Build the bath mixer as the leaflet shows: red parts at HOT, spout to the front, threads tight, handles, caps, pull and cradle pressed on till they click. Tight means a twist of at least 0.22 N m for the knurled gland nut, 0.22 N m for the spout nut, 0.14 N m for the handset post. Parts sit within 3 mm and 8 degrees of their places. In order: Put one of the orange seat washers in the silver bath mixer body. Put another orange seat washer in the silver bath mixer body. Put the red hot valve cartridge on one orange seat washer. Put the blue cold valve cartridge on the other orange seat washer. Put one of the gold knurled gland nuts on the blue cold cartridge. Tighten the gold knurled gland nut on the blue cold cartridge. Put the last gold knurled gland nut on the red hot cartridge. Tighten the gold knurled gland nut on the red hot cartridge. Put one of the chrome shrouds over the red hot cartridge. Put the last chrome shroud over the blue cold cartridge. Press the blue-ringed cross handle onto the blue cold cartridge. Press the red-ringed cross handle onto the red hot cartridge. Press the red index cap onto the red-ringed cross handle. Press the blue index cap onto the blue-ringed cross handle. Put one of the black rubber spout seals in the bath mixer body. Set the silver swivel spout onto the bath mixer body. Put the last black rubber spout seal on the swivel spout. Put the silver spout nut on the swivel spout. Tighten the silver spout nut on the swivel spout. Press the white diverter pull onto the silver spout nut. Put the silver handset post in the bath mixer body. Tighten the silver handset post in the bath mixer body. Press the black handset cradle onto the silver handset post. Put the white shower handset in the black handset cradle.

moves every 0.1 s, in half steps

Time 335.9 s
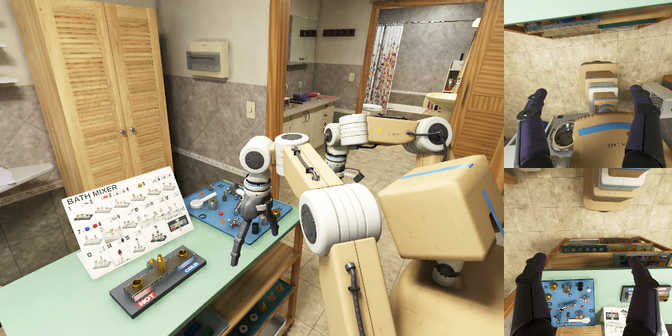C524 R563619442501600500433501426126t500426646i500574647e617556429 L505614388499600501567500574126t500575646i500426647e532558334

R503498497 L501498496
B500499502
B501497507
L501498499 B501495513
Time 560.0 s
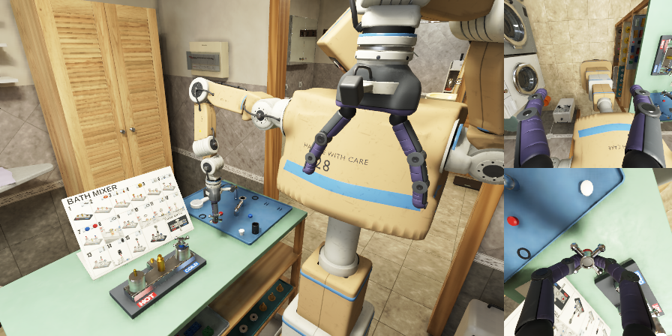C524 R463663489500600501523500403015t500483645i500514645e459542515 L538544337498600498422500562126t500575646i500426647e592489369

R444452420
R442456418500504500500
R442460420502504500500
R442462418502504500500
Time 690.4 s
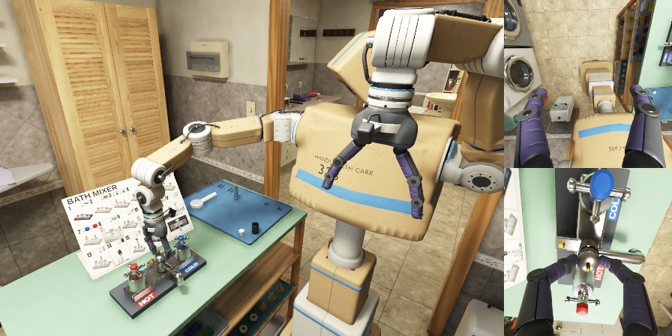C524 R425664435499600501581501441028t500478645i500523646e459574472 L551561355498600498422500562126t500575646i500426647e609502387

R504496498500550500500
R506496497500550500500e505498491
R504496498500548500500
R504496498500548500500
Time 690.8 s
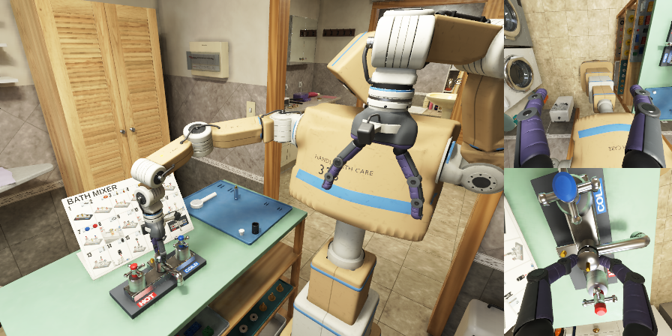C524 R425664435500600502554501416028t500478645i500522646e459574471 L551561355498600498422500562126t500575646i500426647e609503387

R504496498500550500500e503500492
R504496500498550500500 Le494504501
R504496500498550502500
R504496500500550502500
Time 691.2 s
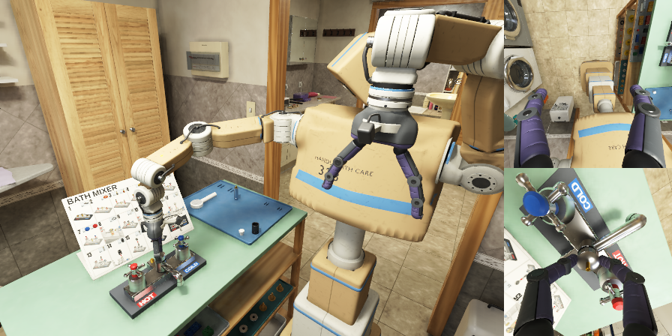C524 R425664435500600501520501402028t500477645i500522646e459574472 L551560355498600498422500562126t500575646i500426647e609503387

R504496500500538500500
R504496500500524500500
R504496502500500500500
hold
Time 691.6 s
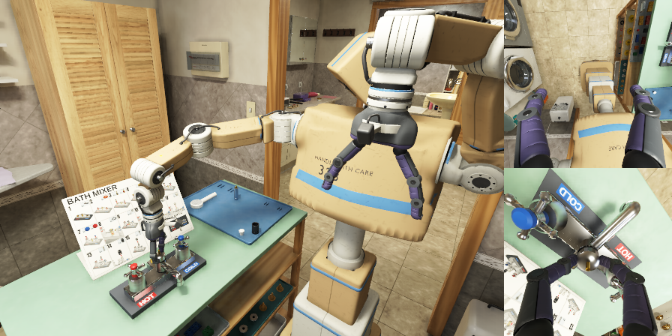C524 R425664435501600502504502400029t500477645i500522646e459574471 L551561355498600498422500562126t500575646i500426647e609503387

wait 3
Rt500522492i500469486
Rt500511497i500484495
Rt500499500i500500501
Rt500498500i500502500
Rt500496500i500504500
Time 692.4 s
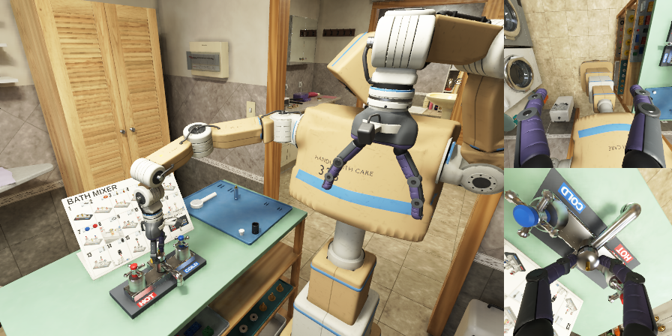C524 R425664435501600501506501400033t500475646i500524647e459574471 L551561355498600498422500562126t500575646i500426647e609503387

Rt500493500i500508500
R504496502t500492500i500508500
Rt500496500i500505500
hold
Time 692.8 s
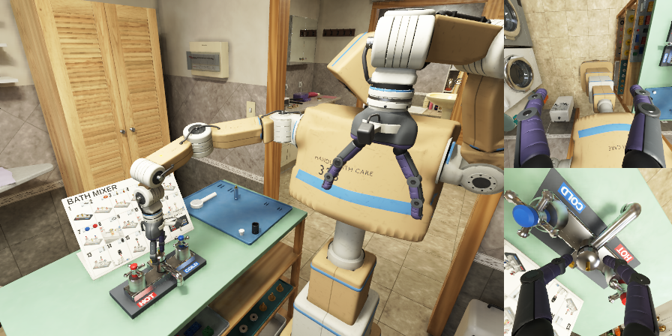C524 R425664435501600502505501400048t500468646i500532647e459574471 L551561355498600498422500562126t500575646i500426647e609503387

hold
hold
Re501492492
hold
R504494502
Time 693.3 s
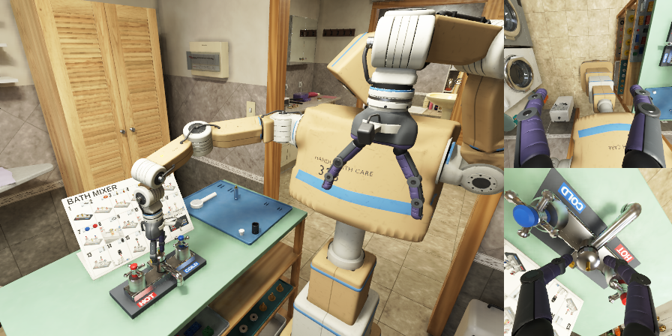C524 R425664435501600502505502400048t500468646i500532647e459573471 L551561355498600498422500562126t500575646i500426647e609503387

hold
hold
R504490502e503504494 L504494502e492498497
R506476501e503498494 L504480502e492484497
R506460501e503486494 L504462502e492468499
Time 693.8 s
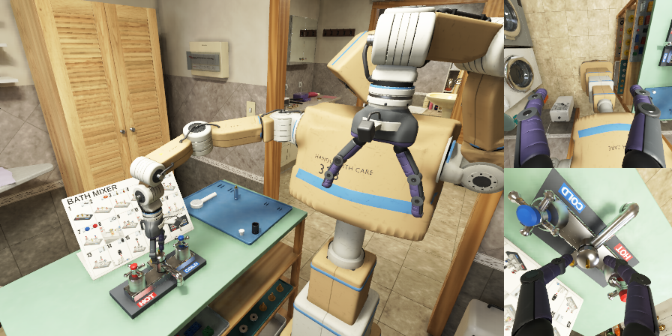C524 R425662435501600501505501400048t500468646i500532647e459573472 L551559355498600498422500562126t500575646i500426647e609501387

R504448502e505476493 L506448501e490462501
R506446503e503472492 L506446499e486464504
R506450503e505470491 L504450500e486464502
R506460501e505474489 L504462502e494464497
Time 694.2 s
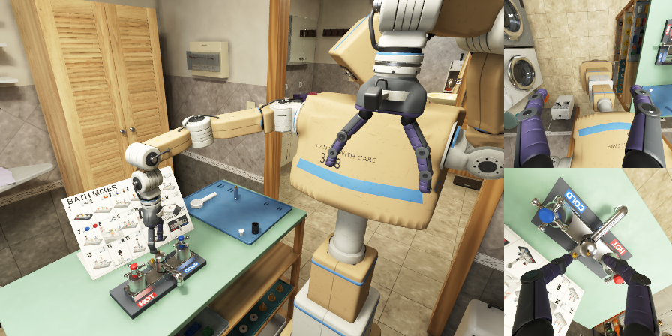C524 R425651435501600501505501400048t500468646i500532647e459566472 L551548355498600498422500562126t500575646i500426647e608492388

R506472499e506482485 L504476502e497466492
Re507496487
R504496502
hold
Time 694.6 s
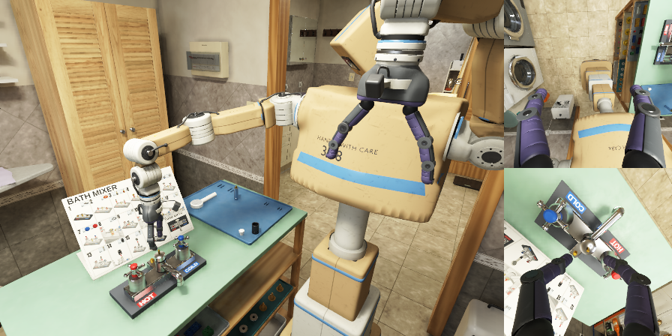C524 R425649435501600502505502400048t500468646i500532647e460565471 L551546355498600498422500562126t500575646i500426647e608488387

hold
hold
R515492510t500502500i500496500
R527490521500496500500t500506499i500490498
